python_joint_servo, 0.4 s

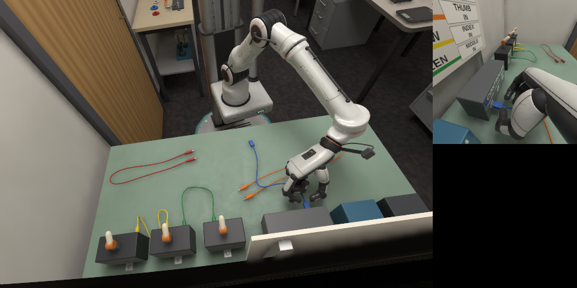R joints -16 29 83 -76 81 128, 770 3 42, 56 -11 -82, -21 -98 -1, 11, tips 24 44 155, 25 90 157, 9 62 105, -14 57 93, -31 55 84. Torso joints 287. Base. Camera 927 -282 748, -56 8 -82, 27 96 -9
arm.servo_j([-0.279, 0.505, 1.456, -1.319, 1.421, 2.232])
arm.gripper.move(0.011)
arm.move_thumb(0.024, 0.044, 0.155)
arm.move_index(0.025, 0.090, 0.157)
arm.move_middle(0.009, 0.062, 0.105)
arm.move_ring(-0.014, 0.057, 0.093)
arm.move_little(-0.031, 0.055, 0.084)
torso.move(0.287)
base.move(0.000, 0.000, 0.000)

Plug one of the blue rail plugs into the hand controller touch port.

arm.servo_j([-0.277, 0.508, 1.476, -1.318, 1.396, 2.252])
arm.move_thumb(0.024, 0.043, 0.154)
arm.move_little(-0.030, 0.055, 0.084)
